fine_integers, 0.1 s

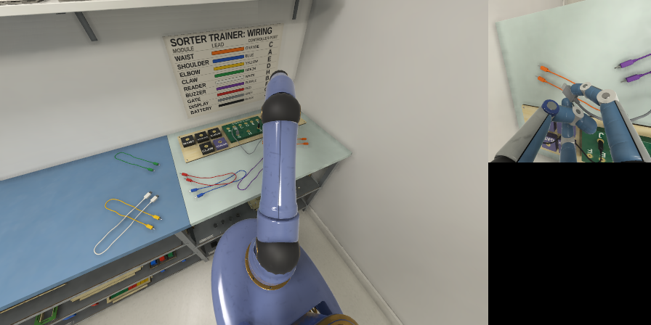R 496 -371 130, -20 -29 -94, 52 78 -35, 21, tips 0 28 103, 14 2 145, -14 3 145. Base. Camera 9 117 654, 57 -28 -77, -44 -90 0
49565,-37114,13036,-8691,-28625,5211,2143,0,2812,10262,1409,238,14545,-1352,251,14511,0,0,0

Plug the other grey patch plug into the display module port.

51265,-37695,13694,-10387,-28643,3342,633,0,2802,10216,2,132,13942,26,137,13883,0,0,-1
